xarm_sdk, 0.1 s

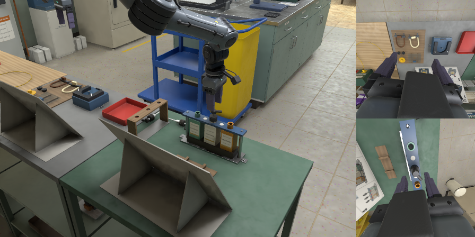R 375 -506 212, 10 5 -99, 97 24 11, 46. L 263 381 358, 0 0 -100, 0 -100 0, 94. Base. Camera -417 -1161 782, 58 62 -53, 73 -69 -1
right.set_servo_cartesian([374.8, -505.6, 212.5, 173.9, -1.3, 103.9])
right.set_gripper_position(411)
left.set_servo_cartesian([263.4, 380.9, 358.0, -179.9, 0.0, 0.0])
left.set_gripper_position(850)
base.move(0.0, 0.0, 0.0)

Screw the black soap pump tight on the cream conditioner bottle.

right.set_servo_cartesian([379.8, -502.2, 201.5, 178.8, -0.1, 109.4])
left.set_servo_cartesian([263.6, 381.0, 358.1, -180.0, 0.0, 0.0])
base.move(0.1, 0.0, 0.0)
